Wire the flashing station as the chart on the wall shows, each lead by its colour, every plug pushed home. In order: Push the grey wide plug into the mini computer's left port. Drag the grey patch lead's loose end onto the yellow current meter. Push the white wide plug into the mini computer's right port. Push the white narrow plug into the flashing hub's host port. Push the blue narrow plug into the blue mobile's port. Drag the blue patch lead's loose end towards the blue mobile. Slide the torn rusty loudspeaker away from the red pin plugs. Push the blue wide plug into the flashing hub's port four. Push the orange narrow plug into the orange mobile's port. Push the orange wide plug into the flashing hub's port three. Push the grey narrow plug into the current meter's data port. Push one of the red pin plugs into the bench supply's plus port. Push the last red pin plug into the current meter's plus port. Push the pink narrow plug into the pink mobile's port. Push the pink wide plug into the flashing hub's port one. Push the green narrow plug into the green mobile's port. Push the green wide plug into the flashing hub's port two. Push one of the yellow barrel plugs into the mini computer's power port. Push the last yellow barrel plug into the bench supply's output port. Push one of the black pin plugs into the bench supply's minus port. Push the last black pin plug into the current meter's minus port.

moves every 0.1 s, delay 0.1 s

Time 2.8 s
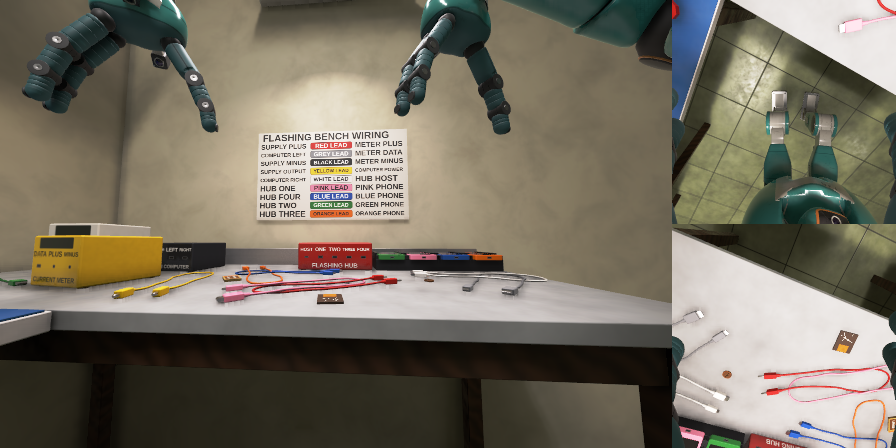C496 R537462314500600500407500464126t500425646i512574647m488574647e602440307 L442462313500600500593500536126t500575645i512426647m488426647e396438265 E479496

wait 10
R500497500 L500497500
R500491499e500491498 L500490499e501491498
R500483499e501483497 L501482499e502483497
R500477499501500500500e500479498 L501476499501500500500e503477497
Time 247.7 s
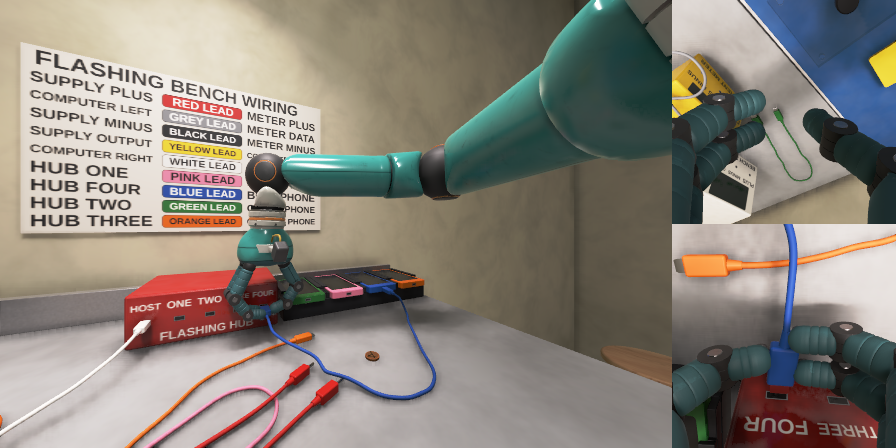C498 R472536344498600500417498444010t500484629i512511630m488512631e548476346 L381487193480598507468500405024t500521646i512480647m488480647e420444120 E455500

R499499503
R499500503
R498500503
R498500503
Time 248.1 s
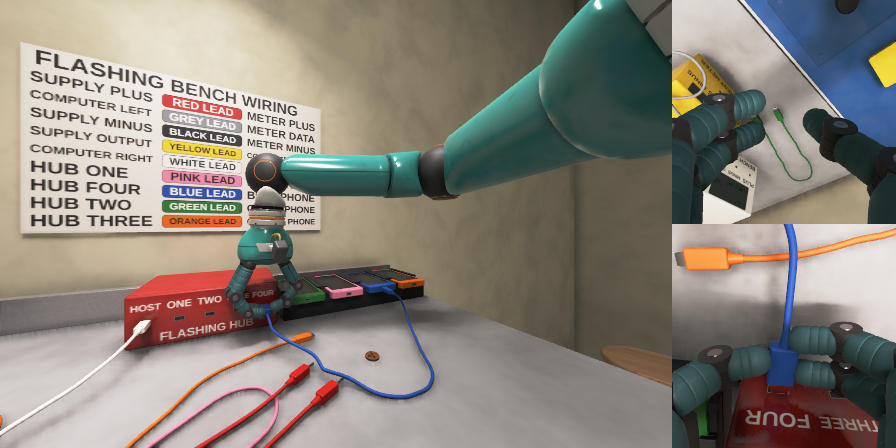C498 R471536345498600500417498444010t500484629i512510630m488512631e547476346 L381487193480598507468500405024t500521646i512480647m488480647e419444120 E455500

R499500504
R498500505
R498500505
R498500505
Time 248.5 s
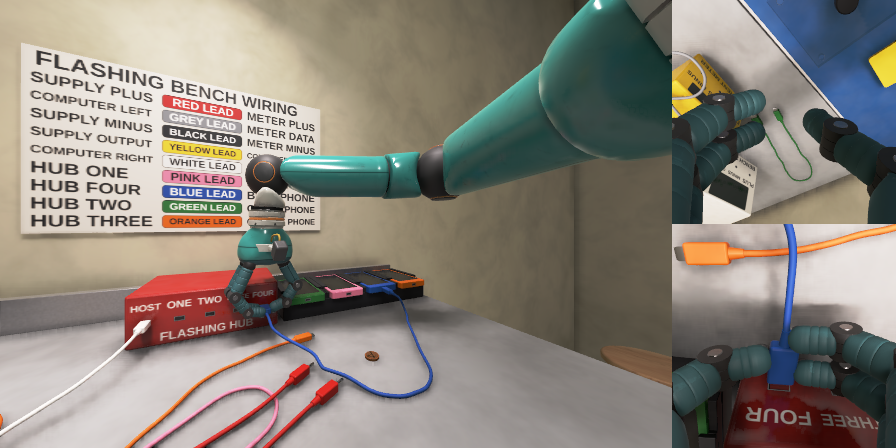C498 R471536346498600500418498443010t500484629i512511630m488512631e547477347 L381487193480598507468500405024t500521646i512480647m488480647e419444121 E455500

R498500506
R497500507
R497500507
hold
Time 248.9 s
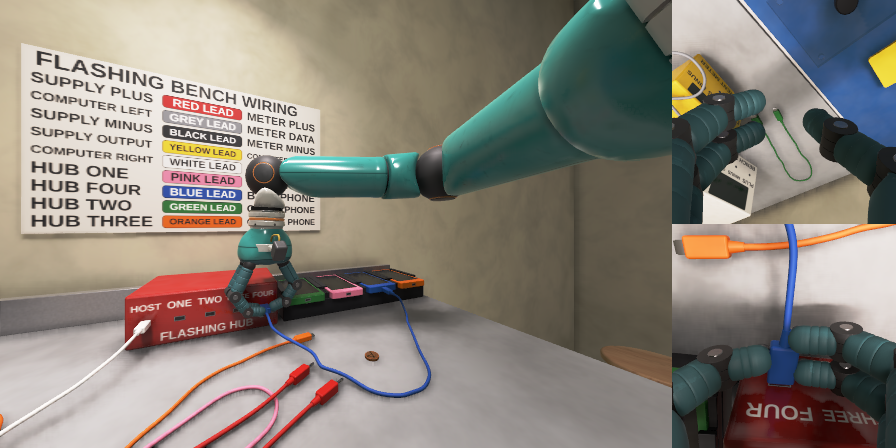C498 R471536347498600500418498443010t500484629i512511630m488512631e546477347 L381487193480598507468500405024t500521646i512480647m488480647e419444121 E455500

R498500504
hold
hold
R498500505
R497500506
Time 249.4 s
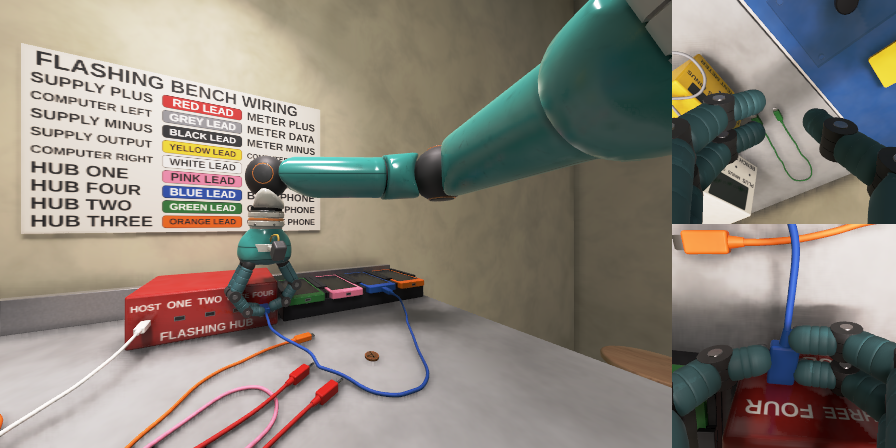C498 R470537347498600500418498443010t500484629i512511630m488512631e546477347 L381487193480598507468500405024t500521646i512480647m488480647e419444121 E455500

hold
hold
R498499503
R499499501
R500499498
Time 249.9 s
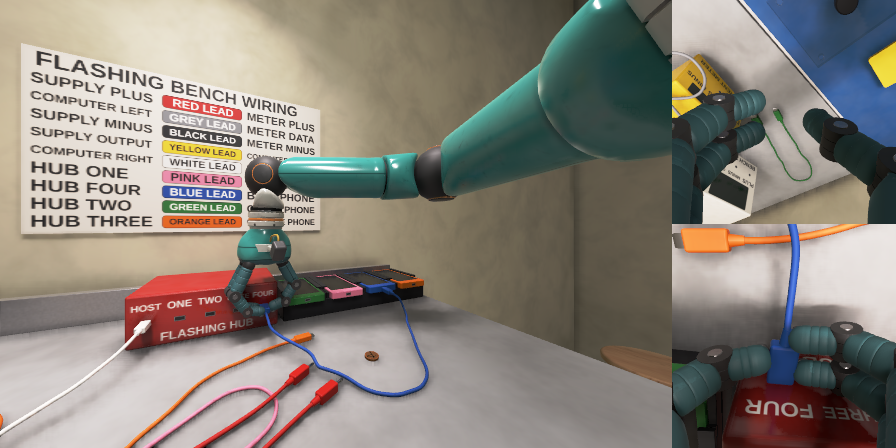C498 R470536347498600500418498443010t500484629i512511630m488512631e546477347 L381487193480598507468500405024t500521646i512480647m488480647e419444121 E455500

R501499496
hold
hold
hold
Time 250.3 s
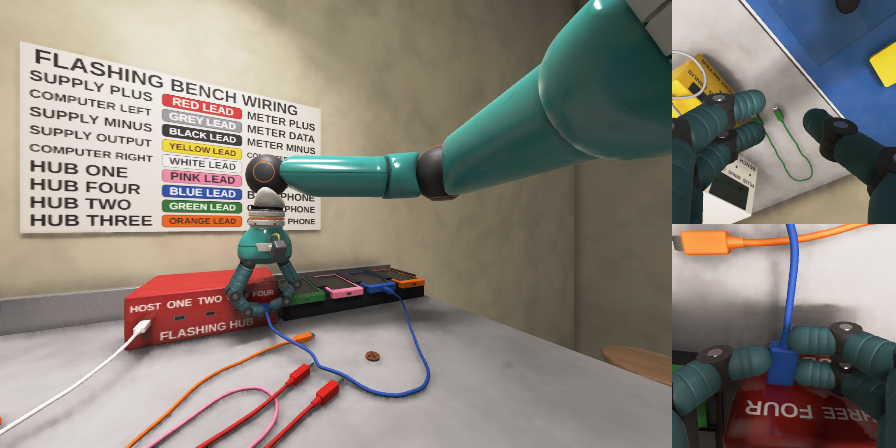C498 R471536346498600500417498444010t500484629i512510630m488512631e547477346 L381487193480598507468500405024t500521646i512480647m488480647e420443120 E455500

Rt500507496m500493497
Rt500503498i500501499m500499498
R501499498t500497500i500507500m500505499
Rt500496501i500508501m500507500
Rt500495500i500508501m500506500
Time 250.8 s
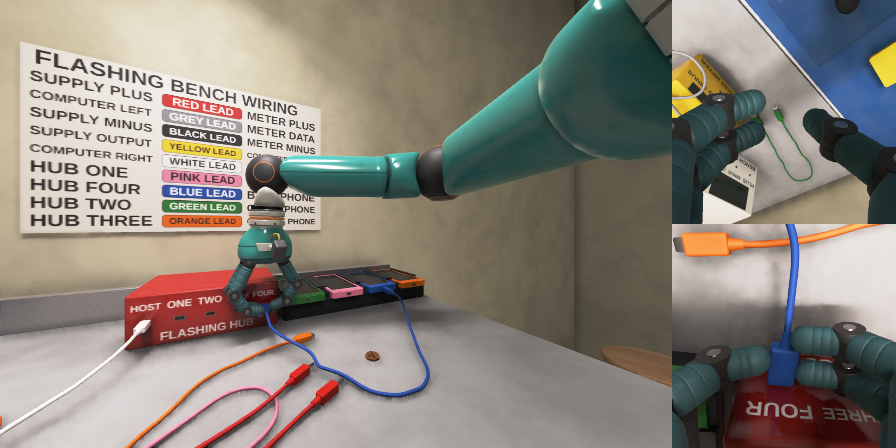C498 R471536346498600500417498444014t500483629i512514630m488515630e547477346 L381487193480598507468500405024t500521646i512480647m488480647e420444120 E455500

Rt500497500i500504501
Rm500501500
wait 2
R500500501t500501500
hold
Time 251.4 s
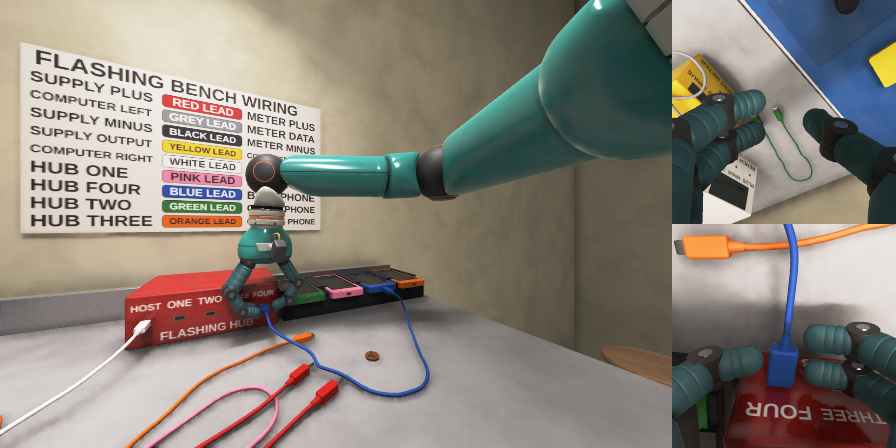C498 R471536346498600500417498444023t500479629i512519631m488519631e547477346 L381487193480598507468500405024t500521646i512480647m488480647e419444120 E455500

hold
hold
R499498499
R499495499
R499490498500501500500
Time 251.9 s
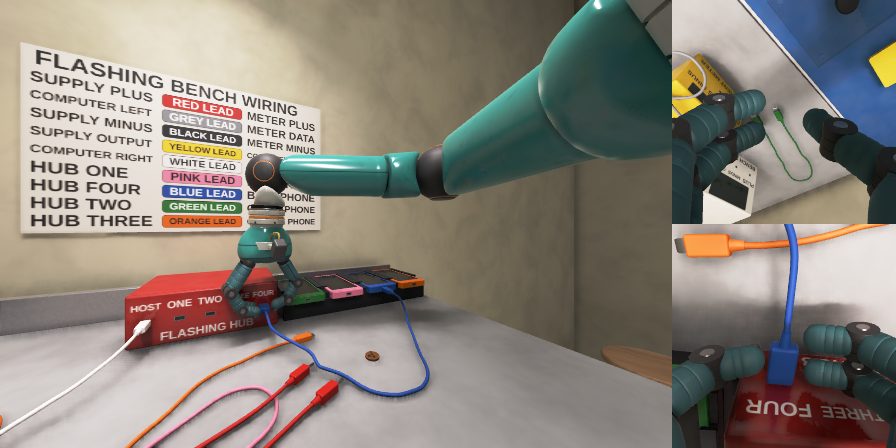C498 R471535346498600500417498444022t500480629i512519631m488519631e547476346 L381487193480598507468500405024t500521646i512480647m488480647e419444121 E455500

R501487497
R505487495500505499500
R509488493500509499500
R511489490500512499500
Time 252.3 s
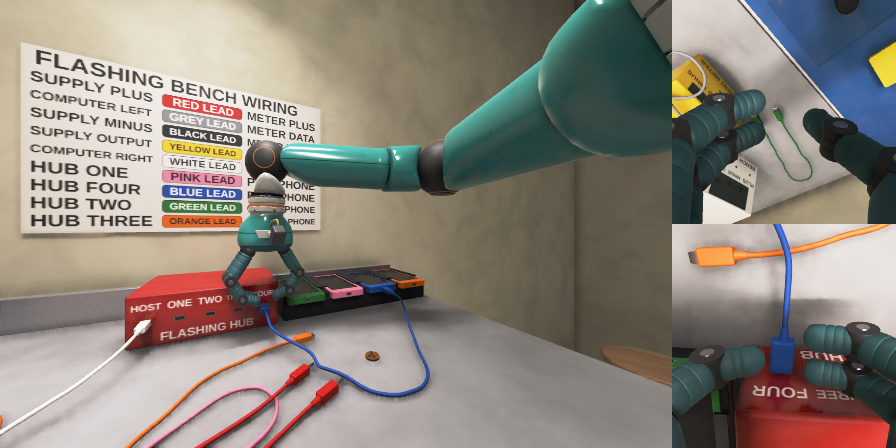C498 R473530344498600500413499450022t500480629i512519631m488519631e548474346 L381487193480598507468500405024t500521646i512480647m488480647e420444120 E455500

R513491489499514499500
R511493491499512499500
R508495494500508499500
R504497497500504499500
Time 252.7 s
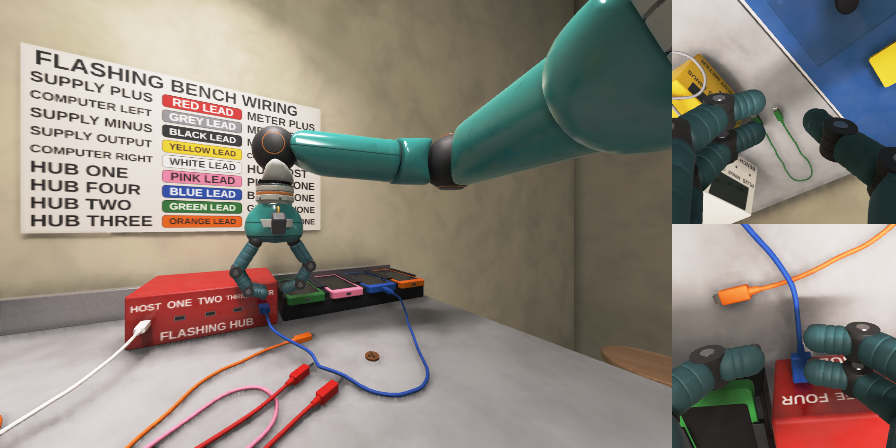C498 R477526340500600500406500465022t500480629i512519631m488519631e552472346 L381487193480598507468500405024t500521646i512480647m488480647e419444121 E455500

hold
hold
R501500500500504500500
R502501499500508500500t500502499i500498499m500498499e503496500
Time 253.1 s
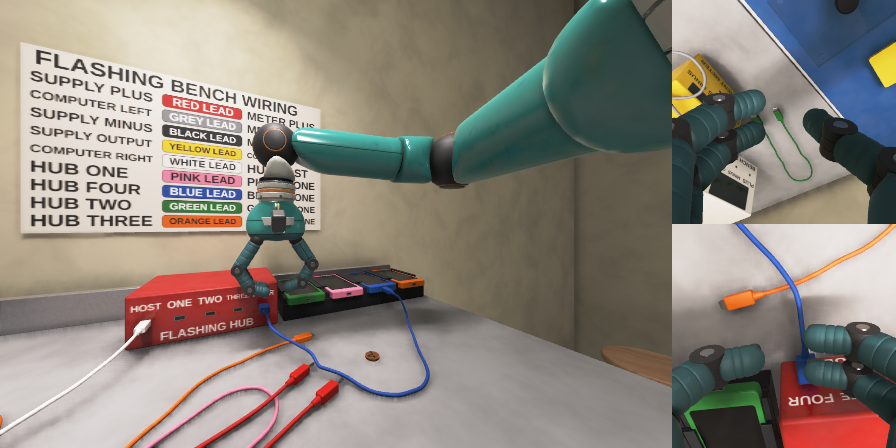C498 R478526340500600500405500469022t500480629i512519631m488519631e552471346 L381487193480598507468500405024t500521646i512480647m488480647e419444120 E455500

R504502500500513500500t500502500i500498500m500498500
R505502500500516500500t500502499i500498499m500498499
R506502500500518500500t500505498i500496499m500496499
R506503499500518500500t500501500i500499500m500499500
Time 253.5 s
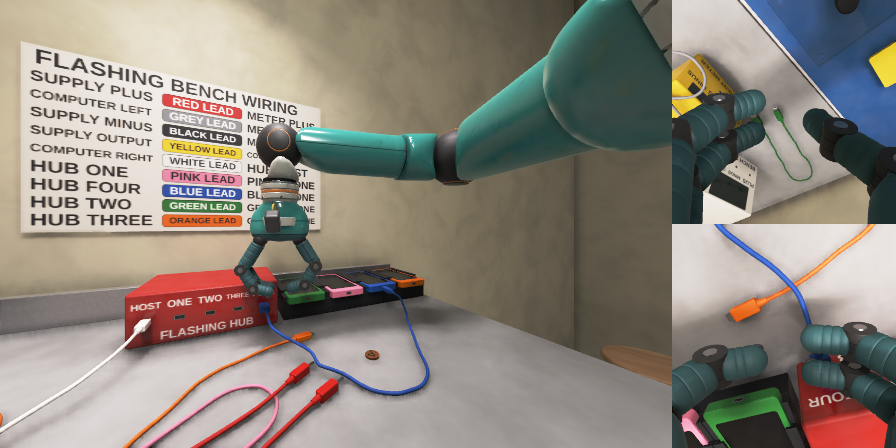C498 R479526340500600500401500488018t500482629i512517630m488517630e553470346 L381486193480598507468500405024t500521646i512480647m488480647e419443121 E455500

R506502499500518500500t500502499i500497499m500498499
R505502499500518500500t500498502i500501501m500501501
R505503500500518500500
R506503500500518500500
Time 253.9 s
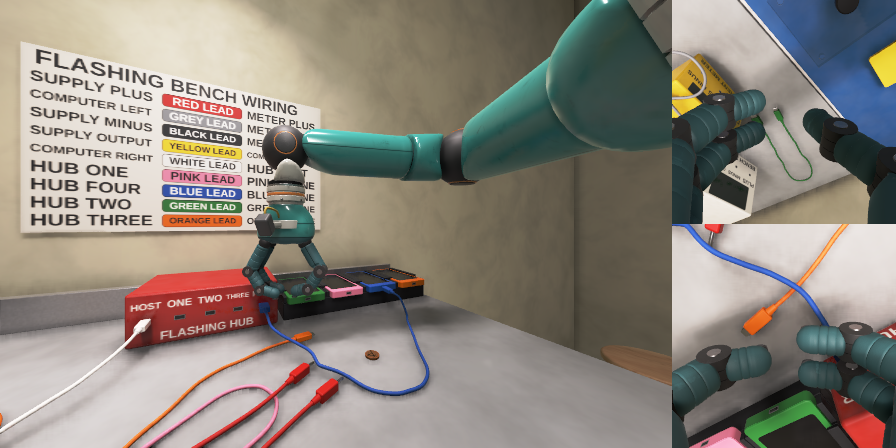C498 R482527339500600500401500515015t500484629i512515630m488516630e556470346 L381486193480598507468500405024t500521646i512480647m488480647e419443121 E455500

R507502499500518500500
R506502499500517500500t500499500
R506503499500518500500
R506503499500518500500
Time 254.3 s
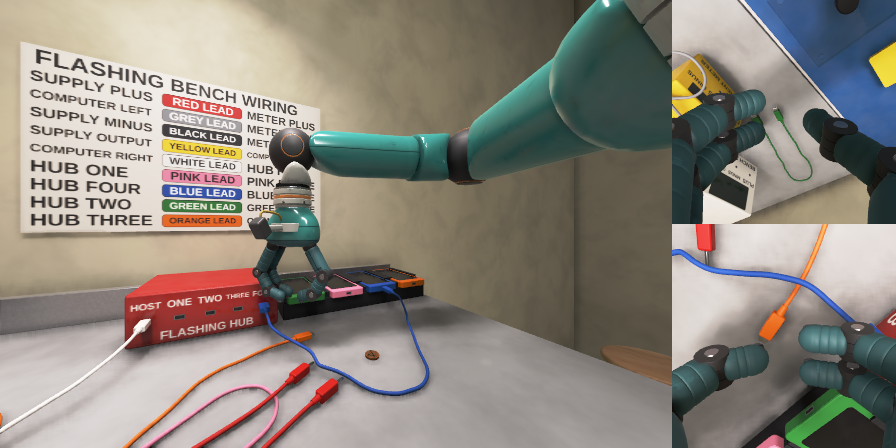C498 R484529339500600500409500541017t500482630i512516631m488516630e558470345 L381486193480598507468500405024t500521646i512480647m488480647e419443121 E455500

R506502499500518500500
R506503500500518500500
R505510501500518500500e505499499
R503517502500516500500
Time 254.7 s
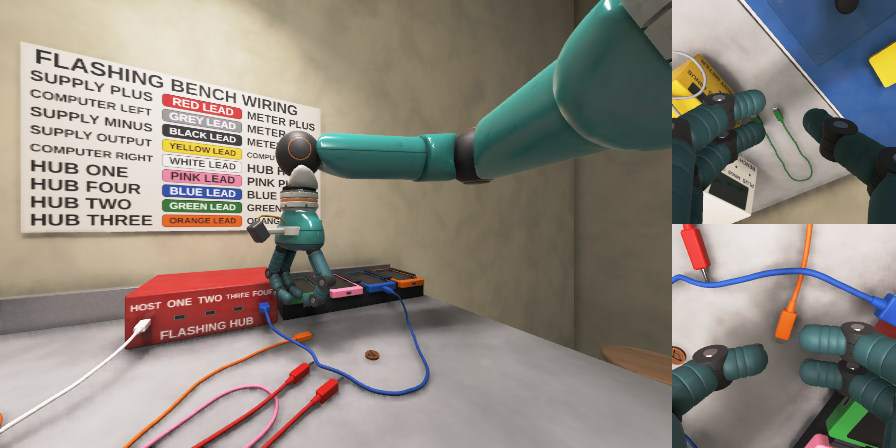C498 R487530339500600500424500565017t500482630i512516631m488516630e561470345 L381486193480598507468500405024t500521646i512480647m488480647e419444121 E455500

R501519502500513500500
R499519500500510500500
R499511500
R499503500500501501500
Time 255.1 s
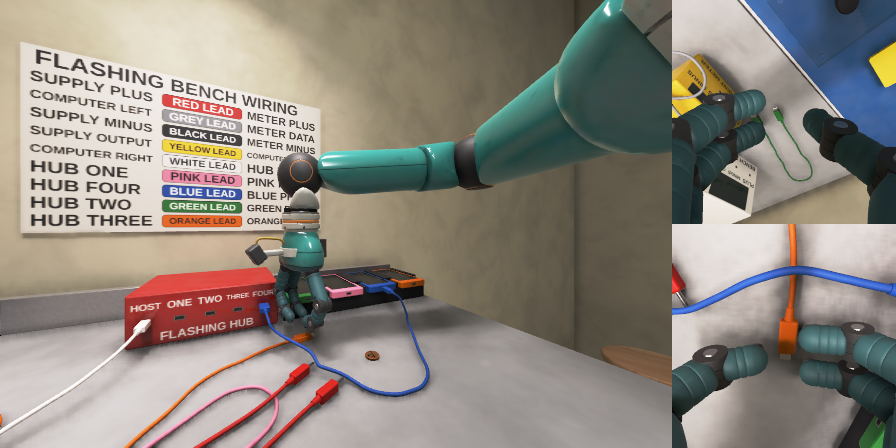C498 R487538339500600500437500578017t500482630i512516631m488516630e561472345 L381487193480598507468500405024t500521646i512480647m488480647e419444121 E455500

R500500500
hold
R500501500
R500505500
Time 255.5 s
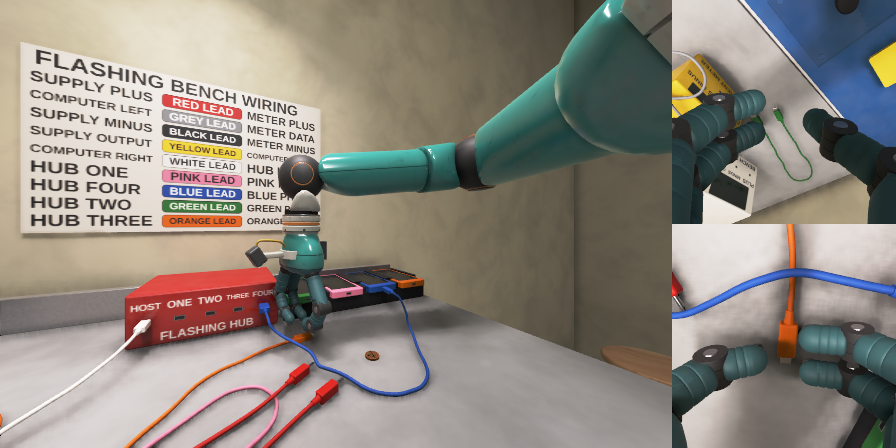C498 R487538339499600500437500578017t500482630i512516631m488516630e562472345 L381486193480598507468500405024t500521646i512480647m488480647e419444121 E455500

R500510500
R499512500499501499500
R498511500
R499508500500500500500
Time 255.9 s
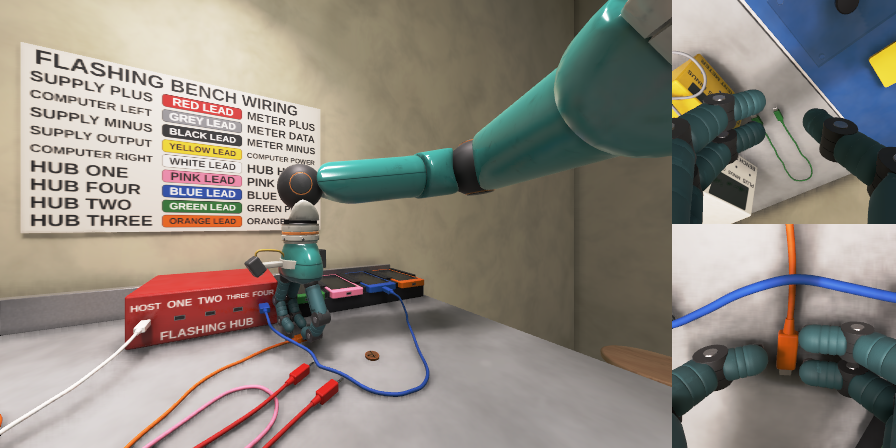C498 R487543339500600499438501578017t500482630i512516631m488516630e561474345 L381486193480598507468500405024t500521646i512480647m488480647e419444121 E455500

R500505500
R500504500
R499503500
R499502500
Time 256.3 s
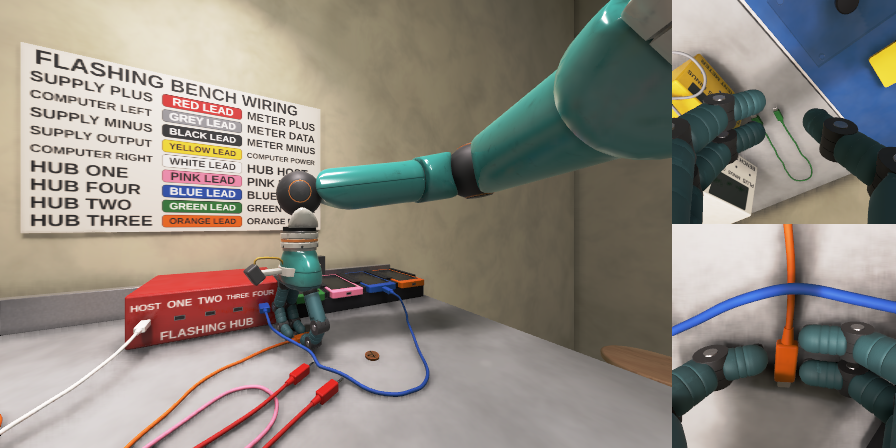C498 R487545339500600499438500578017t500482630i512516631m488516630e560476345 L381486193480598507468500405024t500521646i512480647m488480647e419444121 E455500

R500501500
Ri500501500
Rm500501500
Rt500504500i500496500m500496500
R501501501t500505500m500495500
Ri500495500
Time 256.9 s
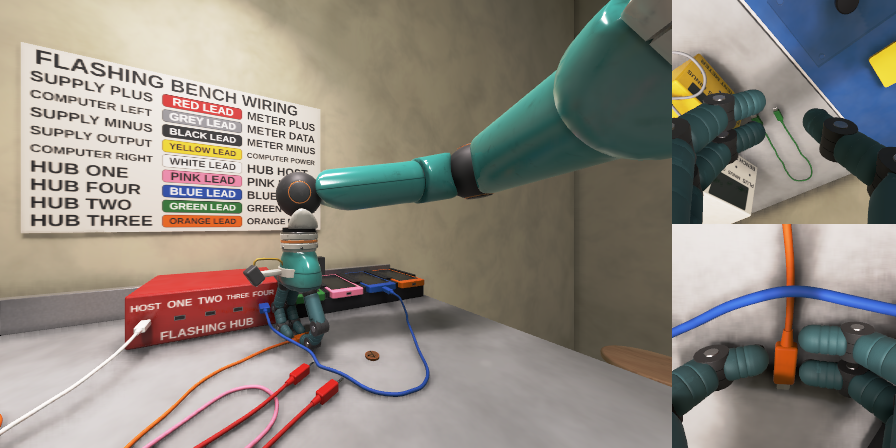C498 R487545339500600500437500578015t500483629i512515630m488515630e560476345 L381487193480598507468500405024t500521646i512480647m488480647e419444121 E455500

Rt500504500i500495500m500495500
Rt500498500i500498500m500500501
Rt500501498i500499499m500498499
Rt500504497i500497498m500497498
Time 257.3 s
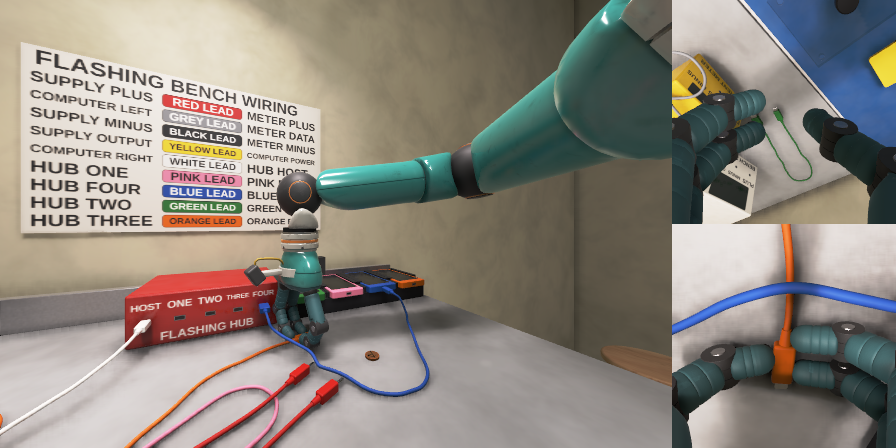C498 R487545339500600500437500578009t500485630i512512631m488512631e560476345 L381487193480598507468500405024t500521646i512480647m488480647e419444121 E455500

Rt500507496i500496497m500495497
hold
Rt500507497i500495498m500494498
hold
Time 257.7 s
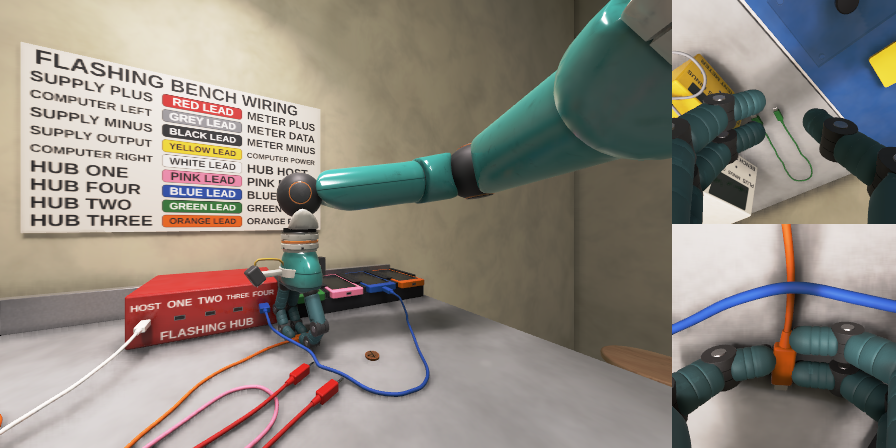C498 R487545339500600500438500578007t500487628i512511629m488511630e560476345 L381486193480598507468500405024t500521646i512480647m488480647e419444121 E455500

R500500500i500495498
R500497500i500494498
R500495500
R501493500
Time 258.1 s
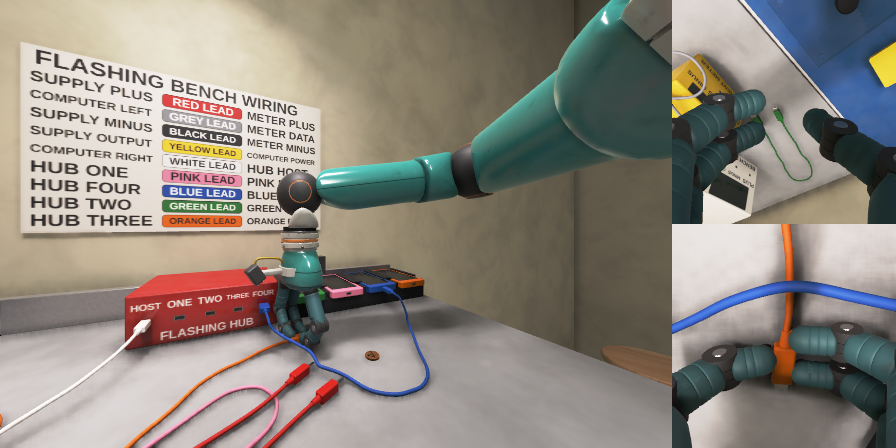C498 R487544339500600499438501578007t500487629i512511630m488511630e560476345 L381486193480598507468500405024t500521646i512480647m488480647e419444121 E455500

R502492501
R503491502
R504491502
R503494501
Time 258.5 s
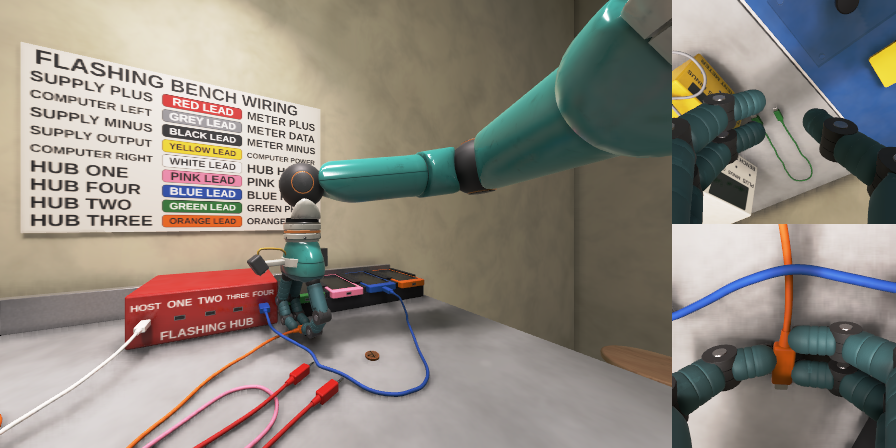C498 R488541340500600500438500578007t500487629i512511630m488511630e562474345 L381486193480598507468500405024t500521646i512480647m488480647e419444121 E455500

hold
hold
R502497501
R503493501500499500500
R506487503500497500500
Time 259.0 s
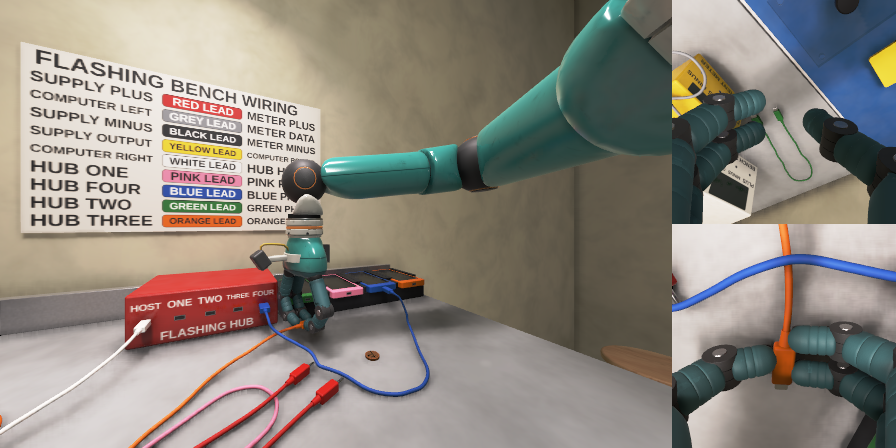C498 R489540340500600499437501578007t500487629i512511630m488511630e563473345 L381487193480598507468500405024t500521646i512480647m488480647e419444121 E455500

R509483505500496500500
R512482508500496500500
R514484510500495500500
R516488514500495500500
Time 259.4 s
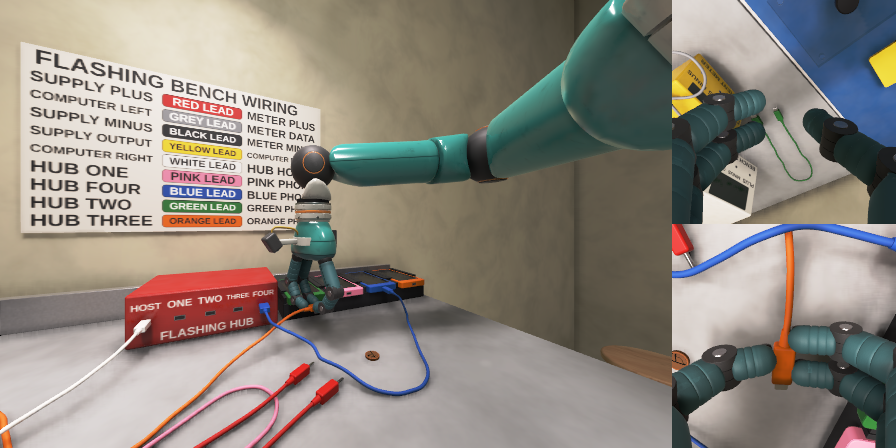C498 R493533342500600500433500575007t500487629i512511630m488511630e567469344 L381486193480598507468500405024t500521646i512480647m488480647e420444121 E455500

R518492517500495500500
R519494519500495500500
R519496519500495500500
R520497519500495500500
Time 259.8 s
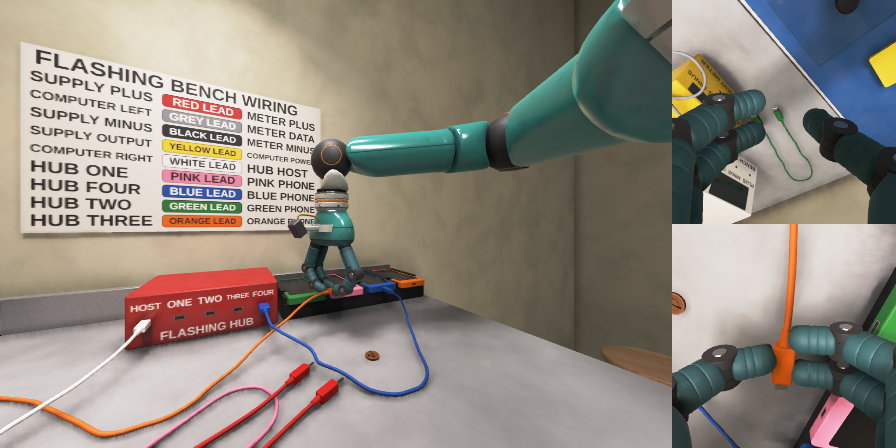C498 R500529349500600500428500569007t500487629i512511630m488511630e574464341 L381486193480598507468500405024t500521646i512480647m488480647e419444121 E455500

R521497518500495500500
R522497515500496500500
R523498513500497500500
R523500512500497500500
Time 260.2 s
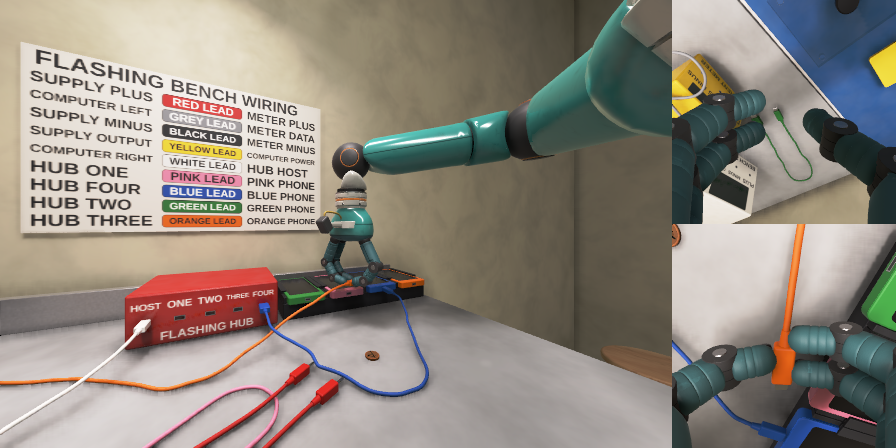C498 R510527357500600500423500564007t500487629i512510630m488511630e581461337 L381486193480598507468500405024t500521646i512480647m488480647e420444121 E455500

R523502511500497499500
R522501511501497499500
R520500510500497500500
R515500508
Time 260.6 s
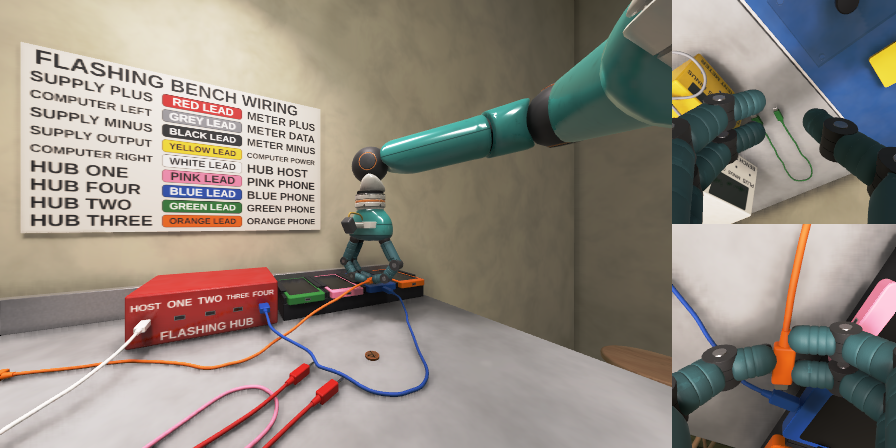C498 R520528362500600500420500560007t500487629i512510630m488511630e587456333 L381487193480598507468500405024t500521646i512480647m488480647e419444121 E455500

R510500506500499500500
R504500503
hold
hold
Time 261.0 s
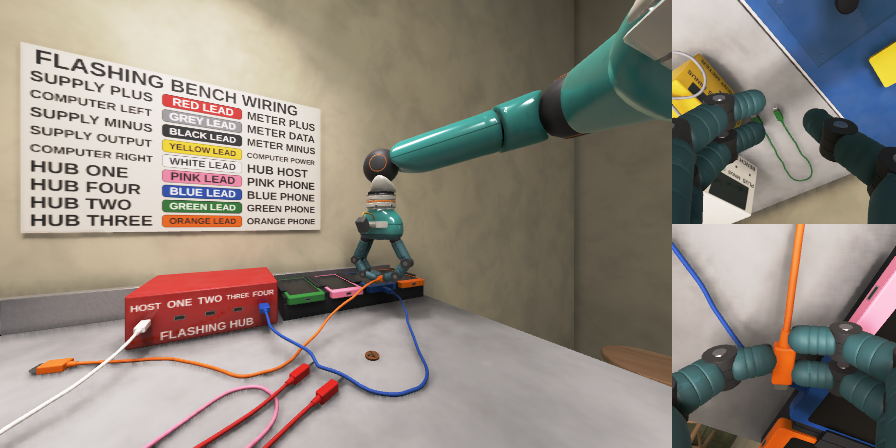C498 R524527364500600500419500558007t500487629i512510630m488511630e589454331 L381486193480598507468500405024t500521646i512480647m488480647e419444121 E455500

R504500502
R510501503
R519501504
R526501505500501500500
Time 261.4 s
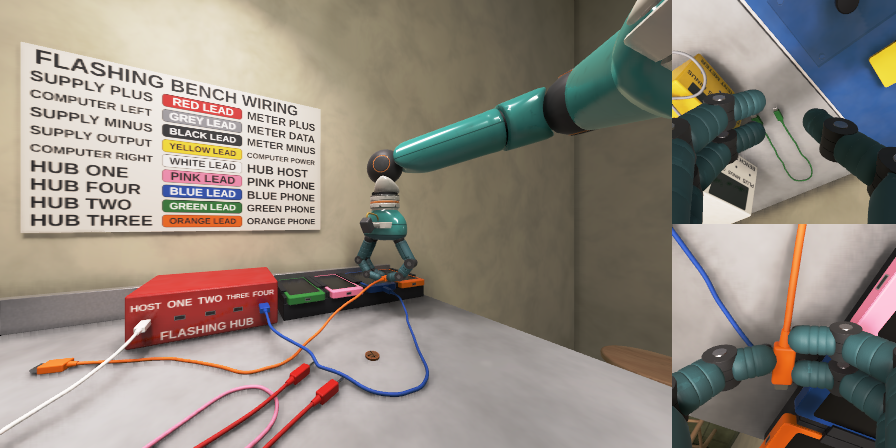C498 R529528366500600500419500559007t500487629i512510630m488511630e592452329 L381487193480598507468500405024t500521646i512480647m488480647e420444121 E455500

R530501506
R531501506500501500500
R530500506500501500500
R530500506e510491487
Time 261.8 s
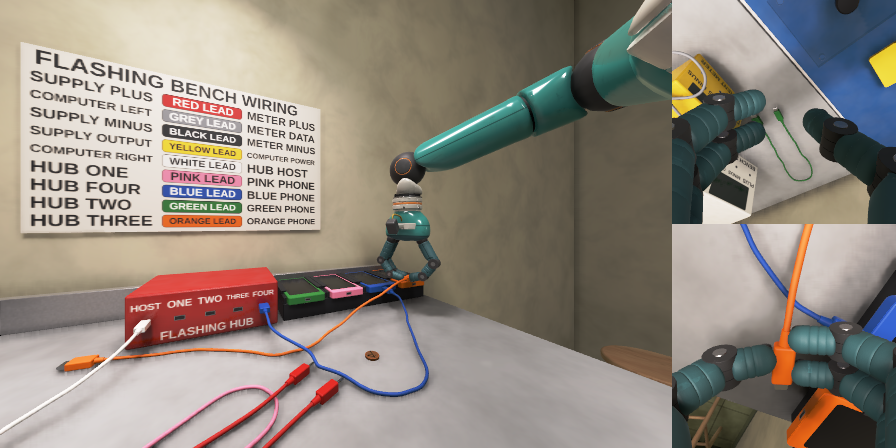C498 R540528368500600500420500560007t500487629i512510630m488511630e595448324 L381486193480598507468500405024t500521646i512480647m488480647e419444121 E455500

R529500506500499500500
R528501506500496500500
R529502506500492499500
R530502505500489500500
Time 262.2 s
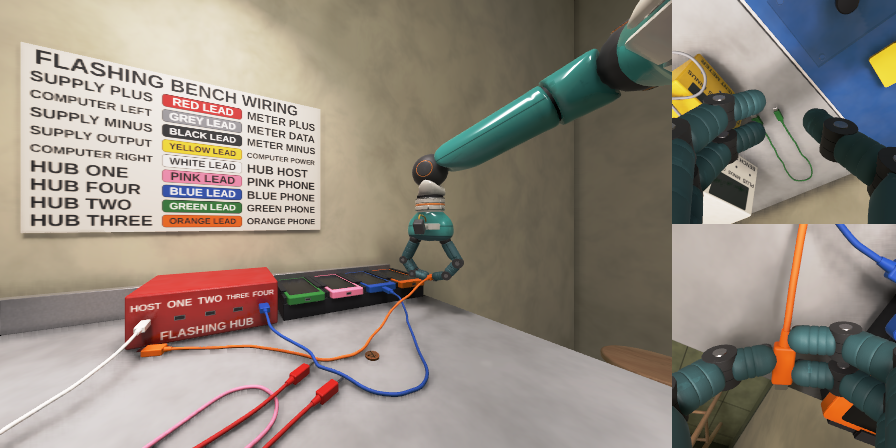C498 R553529370500600500418500557007t500487629i512510630m488511630e599444319 L381486193480598507468500405024t500521646i512480647m488480647e419444121 E455500

R531502505500488500500
R530503505500488500500
R525504505500488500500
R518504505500487500500
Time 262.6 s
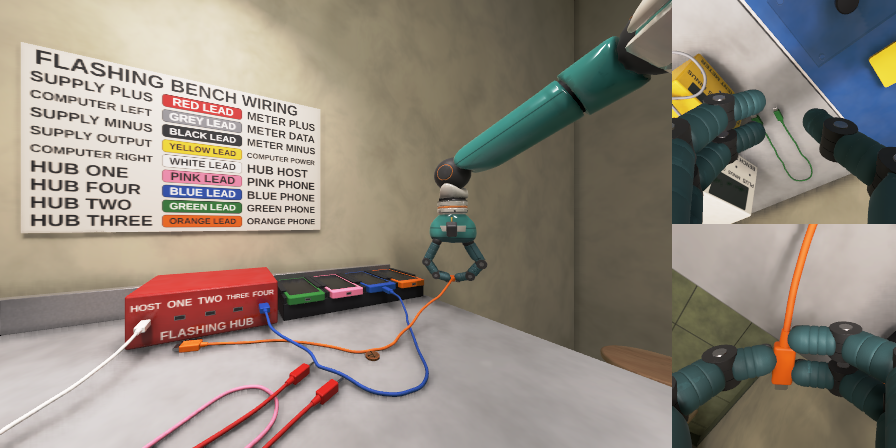C498 R566530373500600500409500541007t500487629i512510630m488511630e601441315 L381486193480598507468500405024t500521646i512480647m488480647e419444121 E455500

R506503504500485499500
R496503502500483499500
R490503501500482500500
R489503500500482500500
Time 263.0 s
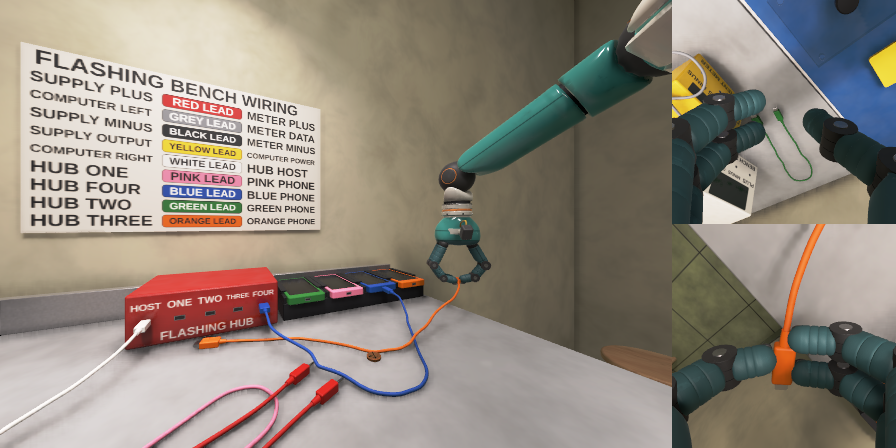C498 R568531374500600499402500518007t500487629i512510630m488511630e601441315 L381486193480598507468500405024t500521646i512480647m488480647e419444121 E455500

R489503500500482500500
R489503500500482500500
R489503501500482500500
R490503501500483500500
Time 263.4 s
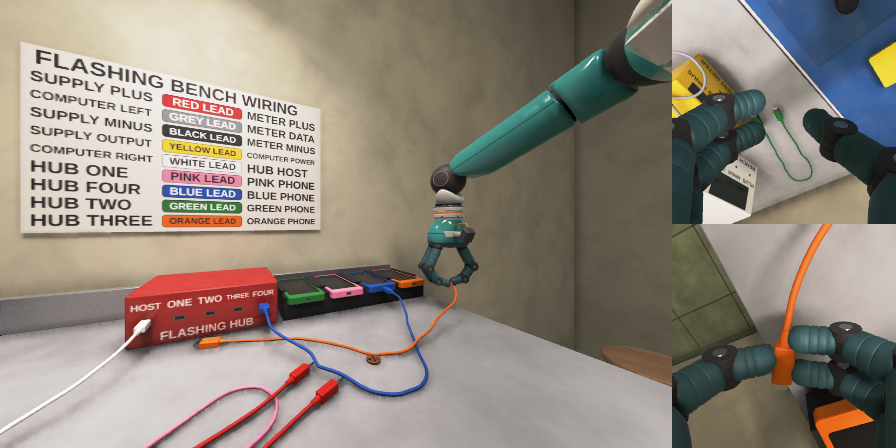C498 R563533374500600499401500487007t500487629i512510630m488511630e600444318 L381486193480598507468500405024t500521646i512480647m488480647e419444121 E455500

R489503500500482500500
R488503501500482501500
R487505504500483501500
R486506507499484501500
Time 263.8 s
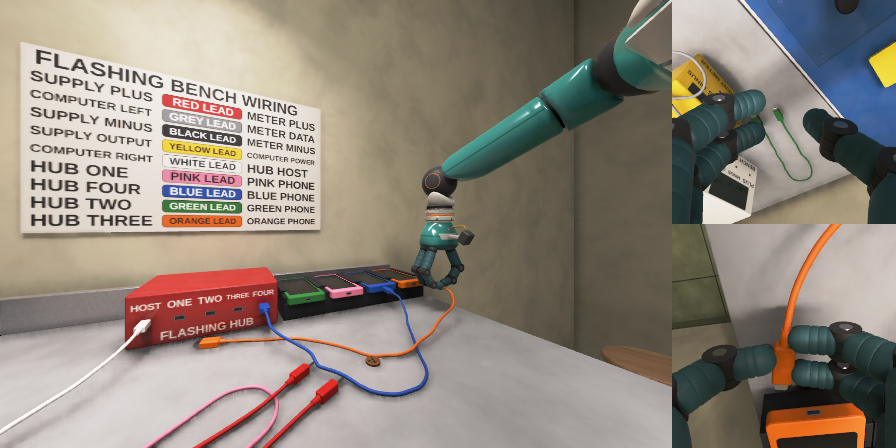C498 R557534375500600500408500461007t500487629i512510630m488511630e598446320 L381486193480598507468500405024t500521646i512480647m488480647e419444121 E455500

R488504509499487501500
R490503510500490501500
R493502508500494500500
R497501505
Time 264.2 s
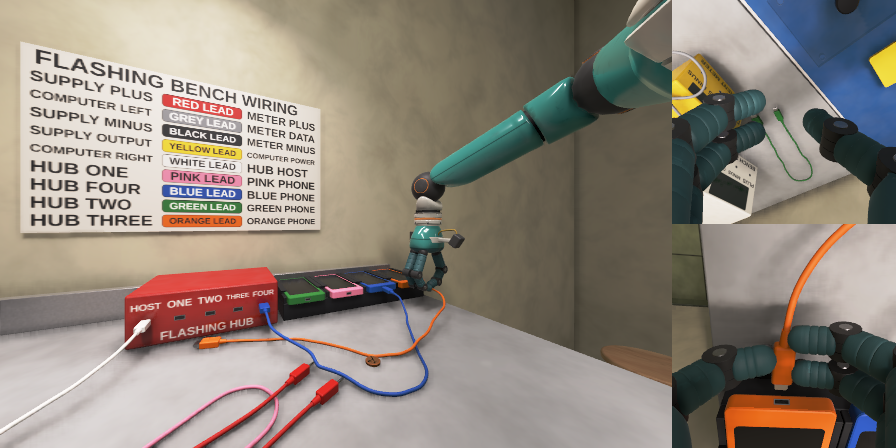C498 R553536379499600498415498447007t500487629i512510630m488511630e596449324 L381486193480598507468500405024t500521646i512480647m488480647e419444120 E455500

hold
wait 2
R500501501
R499501502500499501500
R499500502
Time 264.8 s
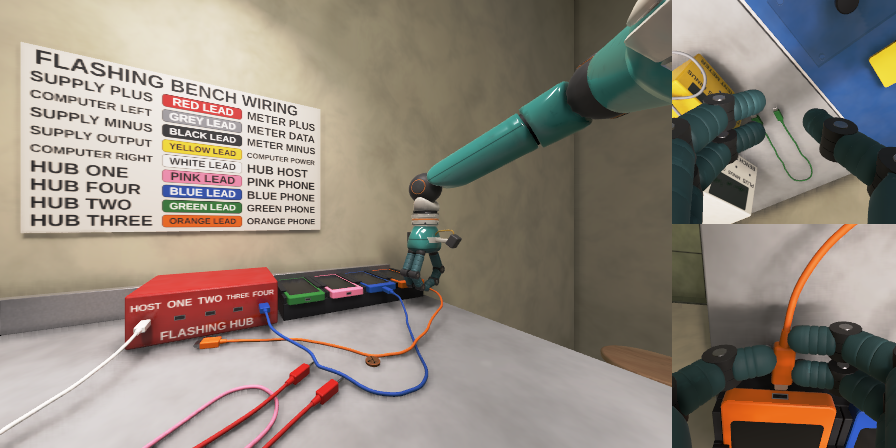C498 R553536380499600498415498447007t500487629i512510630m488511630e595450325 L381486193480598507468500405024t500521646i512480647m488480647e419444121 E455500

R499500502
hold
hold
hold
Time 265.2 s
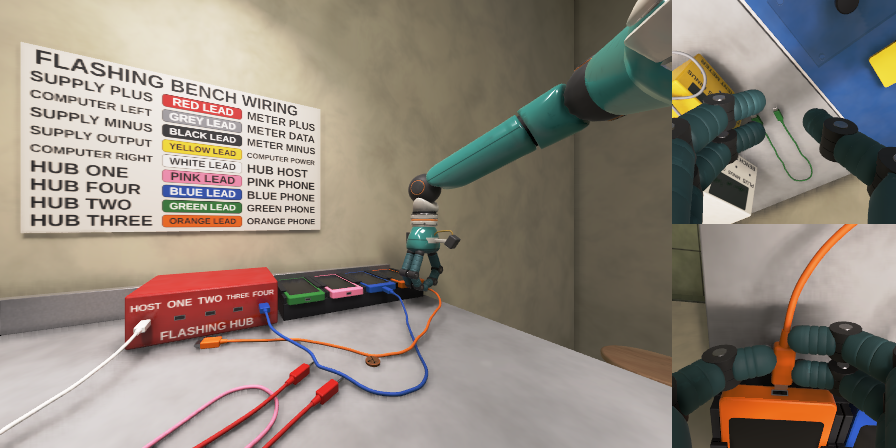C498 R552536380498600498416498446007t500487629i512510630m488511630e595451326 L381486193480598507468500405024t500521646i512480647m488480647e419444121 E455500

R500499501
hold
R499499501
R499500502
R499500503
